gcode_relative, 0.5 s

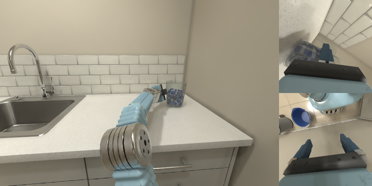R 313 -138 942, 0 0 -100, 0 100 0, 94. L 203 815 988, 58 81 -12, -24 31 92, 0. Camera -21 94 1201, 9 95 -29, 100 -9 0

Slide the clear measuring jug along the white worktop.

T1 G91 G1 X0.0 Y-0.1 Z0.0
T2 G91 G1 X6.5 Y8.2 Z0.1 A-0.1 B0.1 C-7.4 S0.2
